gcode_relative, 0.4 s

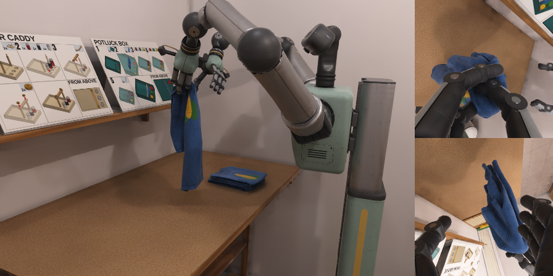R 500 -27 1218, 4 59 -81, -91 36 22, 94, tips 0 -56 145, 23 56 147, 0 56 147, -23 56 147. L 505 191 1247, 38 -45 -81, 8 -85 51, 0, tips 0 -7 140, 23 14 138, 0 -17 152, -23 14 139. Base. Camera -13 1366 1363, 33 -92 -22, -94 -34 4

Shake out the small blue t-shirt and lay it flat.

T1 G91 G1 X0.1 Y16.0 Z19.3 A4.9 B-6.6 C7.5 S89.1
T1 M100 (thumb) 0.0 -13.4 -1.5
T1 M100 (index) 0.0 1.8 -0.7
T1 M100 (middle) 0.0 1.8 -0.7
T1 M100 (ring) 0.0 1.8 -0.7
T2 G91 G1 X-2.5 Y-7.0 Z-4.8 A3.4 B-3.6 C-10.9 S0.0
